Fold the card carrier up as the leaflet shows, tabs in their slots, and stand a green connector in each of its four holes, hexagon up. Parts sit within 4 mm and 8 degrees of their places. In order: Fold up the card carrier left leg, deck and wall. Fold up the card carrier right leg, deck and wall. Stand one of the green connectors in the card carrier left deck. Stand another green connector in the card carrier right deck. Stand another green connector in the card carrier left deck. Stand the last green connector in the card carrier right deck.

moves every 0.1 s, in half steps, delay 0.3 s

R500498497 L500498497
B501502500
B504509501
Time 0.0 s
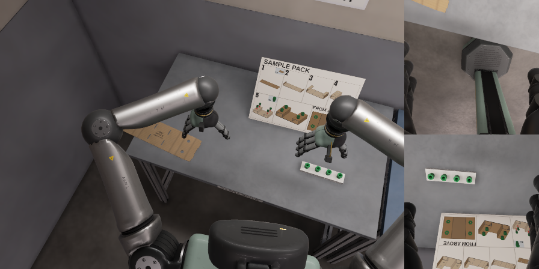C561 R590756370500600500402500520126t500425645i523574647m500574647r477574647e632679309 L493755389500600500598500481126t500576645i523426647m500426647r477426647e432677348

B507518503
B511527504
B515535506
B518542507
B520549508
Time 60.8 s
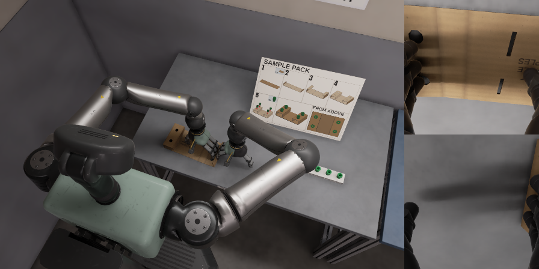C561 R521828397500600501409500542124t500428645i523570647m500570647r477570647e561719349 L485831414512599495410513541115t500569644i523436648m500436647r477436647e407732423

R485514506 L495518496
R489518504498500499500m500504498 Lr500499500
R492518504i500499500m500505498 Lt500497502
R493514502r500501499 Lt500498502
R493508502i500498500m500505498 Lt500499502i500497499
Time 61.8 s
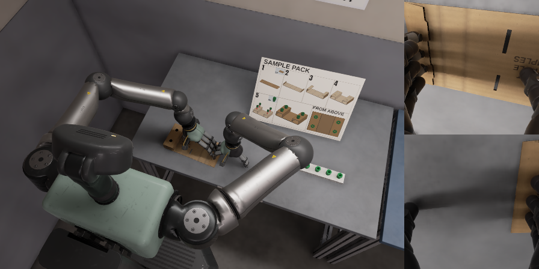C561 R518832399499600501409499542124t500428645i523570646m500570646r477571646e559721351 L483829415521597491411523540113t500566646i523435647m500435647r477436647e400732425

R496506495 L495442494504500508500i500498500
Rm500501500r500499500 L490430500509500517500t500502499i500500501
Rm500498501r500498500 L468448509511500526500i500501501r500501500e542436492
Rm500497501 L441478525513500530500r500502500e532426491
Rm500497501 L416502537512500527500t500501499i500502500e512440494
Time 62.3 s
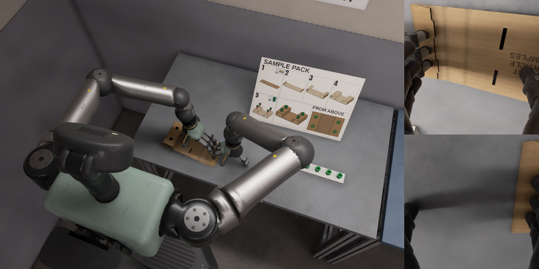C561 R518832399498600501409498542126t500428645i523571646m500573645r477572646e560721351 L482820414513599495410514541114t500566646i523432646m500434647r477431646e404725425

R496504495498500496500i500498501r500497501 L407516542510500523500t500501499e496470499
L406526541508500516500r500501500
Ri500497501m500498501 L412534536504500508500
L434540527
R498506496r500497501 L463544515
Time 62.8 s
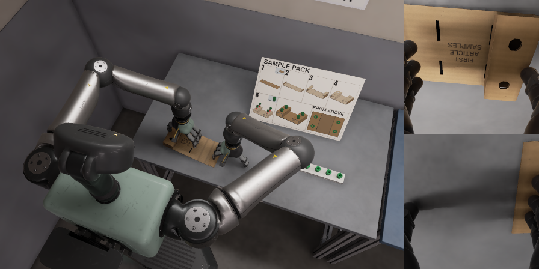C561 R518832399499600501409499542125t500428645i523571646m500571646r477571646e560721351 L459821425490599505410489541115t500567645i523434647m500434647r477434646e404713425

R498502496 L484544505
R501496496 L490542503
R505486494i500498501r500498501 L492532501
R512480491 Li500499500
R517482491r500501500 L493518500
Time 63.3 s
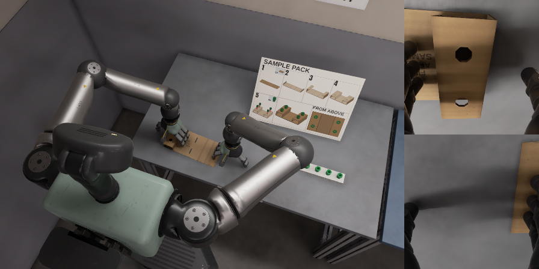C561 R517832398499600501409499542124t500428645i523570647m500570647r477570646e560721351 L452831428490599505410489542116t500567645i523435647m500434646r477434646e397719427

R524488491i500501499 Lm500502501r500501501
R527498488 Li500501501m500503501r500502501
R527506488 Li500502501m500504501
R517516491
R505524496 Lm500505501r500503501
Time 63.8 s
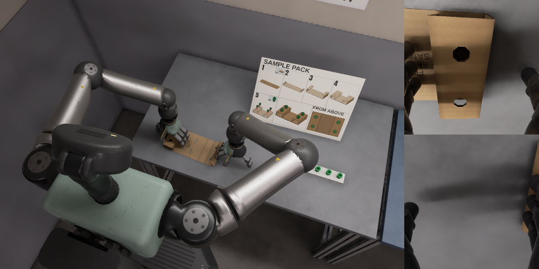C561 R523828396500600500409500542124t500428645i523569647m500570647r477569647e563719346 L451832429493600504410492542118t500567645i523433646m500432646r477432646e394720427

R498522499e494508511 Lm500505502r500503502
R497510500 Li500502502r500503502
Lr500503502
hold
Li500502501m500505501
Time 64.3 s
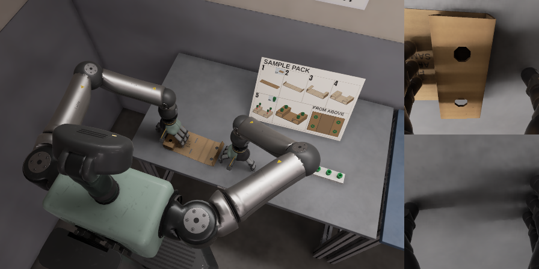C561 R525833394500600500409500542123t500428645i523570646m500570647r477569647e563721346 L451832429494600504410493542117t500568645i523433646m500433646r477433646e394720427

R491500506 L494518498
R479500514 L494522498r500503501
R475496516 Lr500503501
R479484511 L494522498r500503501
R479484511i500503500m500503499
R472498514i500505499r500505498
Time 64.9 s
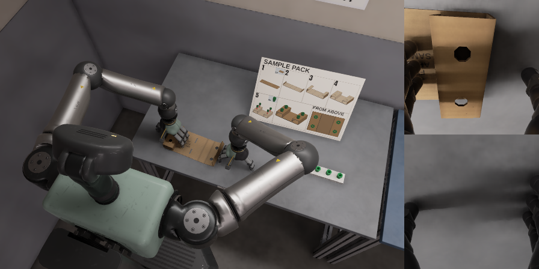C561 R522832396500600500409501542121t500428645i523567647m500568647r477568647e561721349 L451832429494600503410493542115t500568645i523434647m500434647r477434647e394720427

R467510517t500497500i500510498m500510497r500510497
R464516518t500496500i500516496m500516496r500515496 Lm500502501r500502500
R461514518i500519495m500519495r500519495 Li500498500m500499500
R458510518i500520494m500521494r500520494 Li500494499m500497499r500496499
R461508515i500521492m500521492r500520493 Li500487498m500497499r500494499
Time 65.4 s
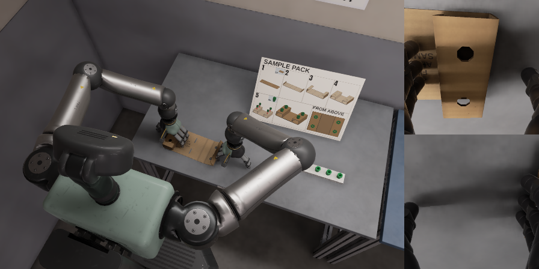C561 R519832398500600500409500542116t500427645i523561650m500561649r477561649e559722352 L451832429494600504410493542111t500567645i523438648m500438647r477438648e393720427

R463506512i500521492m500520492r500519493 Li500481498m500497499r500495499
R466504512500498500500i500522491m500520491r500519492 Li500477497r500493499
R478502509m500516492r500514493 Li500474496r500493499
R491496506i500509495m500507496r500497501 Li500471495r500493499
R494490501i500505497m500503499r500492504 Li500471495
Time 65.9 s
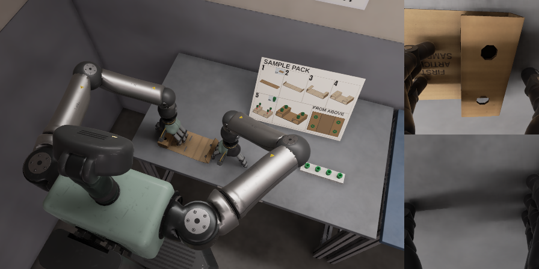C561 R512833401499600500409499542126t500423645i523581644m500580644r477582644e556723355 L450831429493600503410493542115t500568645i523451648m500435647r477437647e393720427

R493484502i500502498m500499500r500489504 Li500470494
R492482504i500500499m500497501r500493503e493484510 Li500467493
R491480506i500499500m500495502 Li500466491r500502500
R488482506i500497501m500496502 Li500469490r500503500
R489486504i500497501m500496502 Li500492497
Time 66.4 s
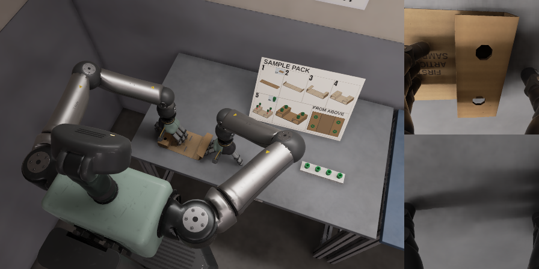C561 R511831402500600500409500542126t500424645i523583643m500582643r477575646e555721357 L450832429493600503410493542115t500567645i523441647m500434646r477431646e393720427

Ri500497500m500496501r500499500 Li500514505r500502501
Ri500499500m500497501 Li500519507m500496501r500502501
Ri500500499m500498500 Li500516505
Rm500499500 Lm500495501
R498492503i500502499m500499500 Lr500503501
